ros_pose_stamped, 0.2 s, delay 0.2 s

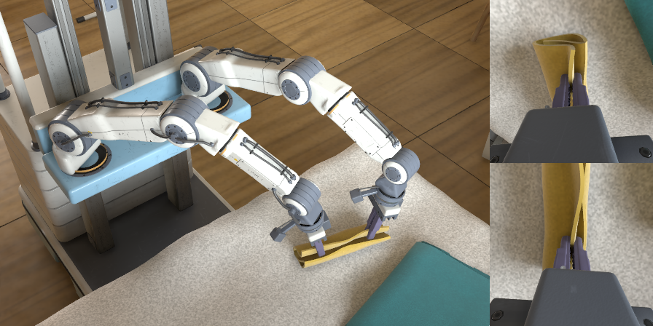R 771 170 48, -3 28 -96, 95 -30 -12, 3. L 805 302 48, -16 -11 -98, 95 -30 -12, 3. Camera 1542 -550 1322, -61 41 -68, 58 81 -4
right_pose: {position: {x: 0.7712, y: 0.1696, z: 0.0477}, orientation: {x: -0.803, y: -0.578, z: -0.071, w: 0.124}}
right_gripper: {position: 0.0030}
left_pose: {position: {x: 0.8055, y: 0.3016, z: 0.0482}, orientation: {x: -0.801, y: -0.590, z: 0.098, w: 0.003}}
left_gripper: {position: 0.0031}

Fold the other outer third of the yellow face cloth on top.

right_pose: {position: {x: 0.7737, y: 0.1684, z: 0.0448}, orientation: {x: -0.803, y: -0.578, z: -0.072, w: 0.122}}
right_gripper: {position: 0.0034}
left_pose: {position: {x: 0.8088, y: 0.3009, z: 0.0450}, orientation: {x: -0.801, y: -0.590, z: 0.097, w: 0.000}}
left_gripper: {position: 0.0047}
